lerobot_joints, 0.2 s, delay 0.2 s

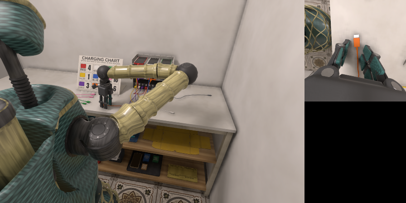R joints 106 39 81 129 99 77 -169, 534 -22 780, 2 10 -99, 98 -21 0, 40. Torso joints 404. Base. Camera -329 -453 1392, 84 11 -54, 15 -99 3
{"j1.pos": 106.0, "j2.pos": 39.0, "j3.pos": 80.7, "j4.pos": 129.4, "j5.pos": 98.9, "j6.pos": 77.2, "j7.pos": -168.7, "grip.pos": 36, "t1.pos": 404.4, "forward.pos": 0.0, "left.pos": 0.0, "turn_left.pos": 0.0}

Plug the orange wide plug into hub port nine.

{"j1.pos": 105.9, "j2.pos": 38.8, "j3.pos": 80.5, "j4.pos": 129.8, "j5.pos": 98.6, "j6.pos": 77.0, "j7.pos": -168.1, "grip.pos": 18, "t1.pos": 404.3, "forward.pos": 0.0, "left.pos": 0.0, "turn_left.pos": 0.0}
